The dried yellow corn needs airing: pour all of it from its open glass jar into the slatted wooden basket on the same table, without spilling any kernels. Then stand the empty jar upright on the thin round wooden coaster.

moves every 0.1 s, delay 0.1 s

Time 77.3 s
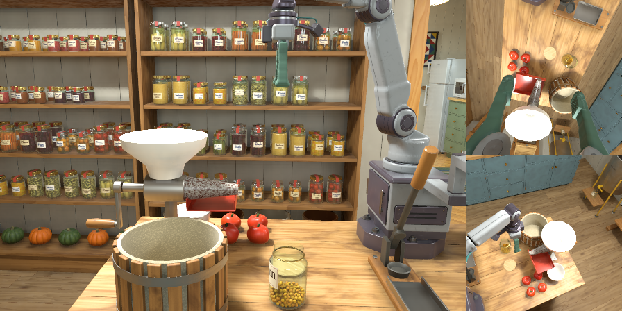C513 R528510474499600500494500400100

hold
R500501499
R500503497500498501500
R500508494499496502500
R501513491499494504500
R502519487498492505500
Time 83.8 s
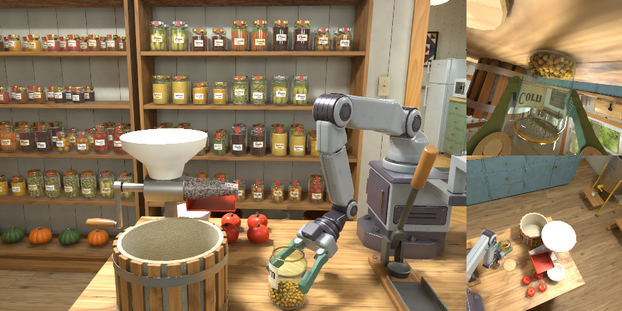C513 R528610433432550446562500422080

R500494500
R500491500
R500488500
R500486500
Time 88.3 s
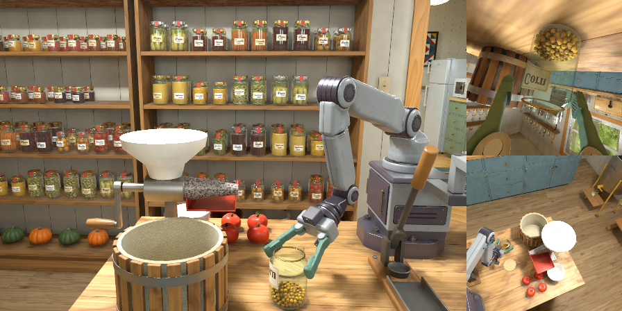C513 R527603433432550446562500422100

R500515500
R501512500
R501510500
R500506500
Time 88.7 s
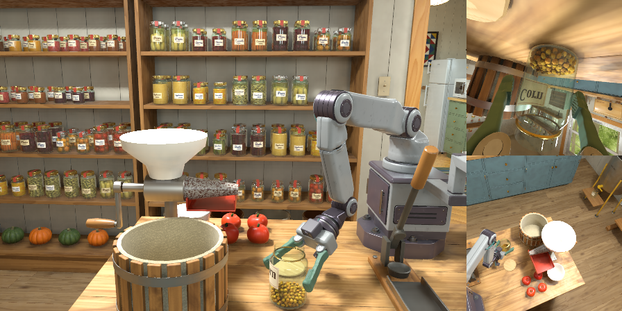C513 R527608433432550446562500422100

R500503500
R500502501
hold
R500500500
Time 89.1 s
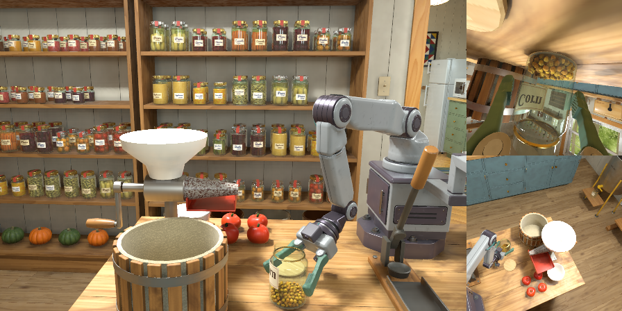C513 R527610433432550446562500422100

R500500500500500500460
R500500500500500500460
R500500500500500500460
R500500500500500500460
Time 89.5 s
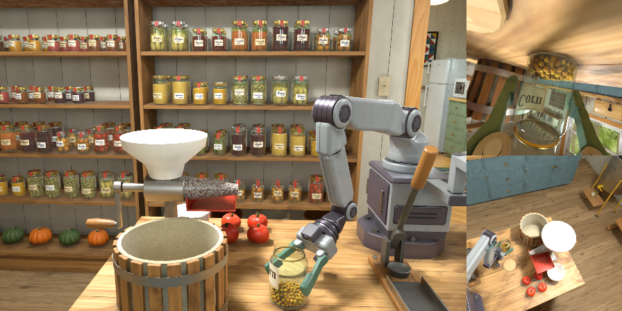C513 R527610433432550446562500422081

R500500500500500500490
R500500500500500500490
R500500500500500500490
hold
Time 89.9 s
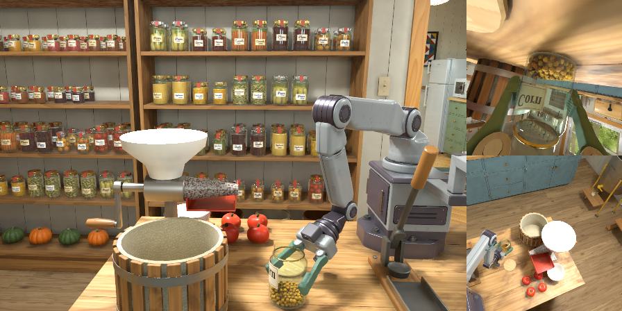C513 R527610433432550446562500422081

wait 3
R500499500
R500498500
R500496500
R500494499
R500492499
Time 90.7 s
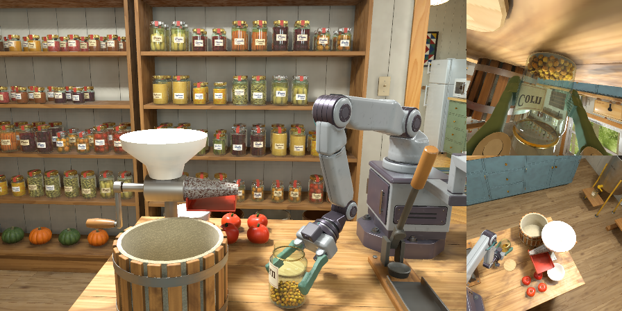C513 R527610433432550446562500422081

R500491500
R500492501
R500493501
R500495500
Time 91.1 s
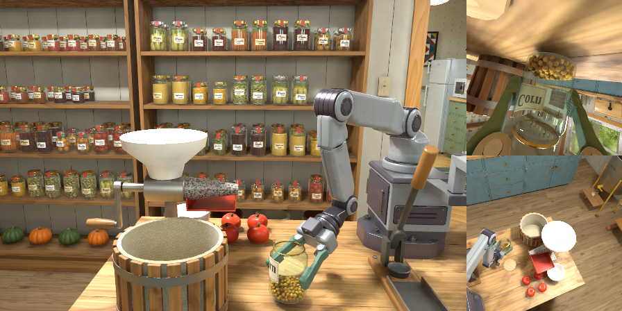C513 R527607433432550446562500422081

R500497500
R500498500
hold
hold
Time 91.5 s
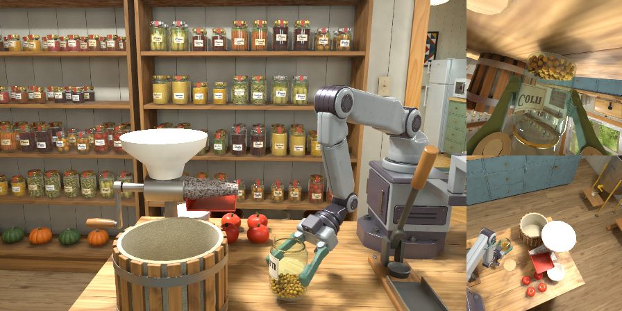C513 R527605433432550446562500422081

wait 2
R500498500
R500497500
R500495500
R500494500
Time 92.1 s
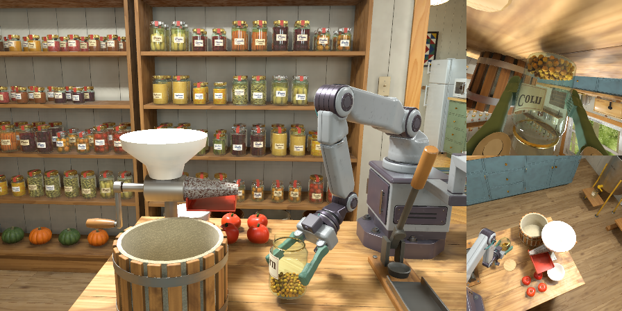C513 R527605433432550446562500422081

R500491500
R500489500
R500486499
R499484499
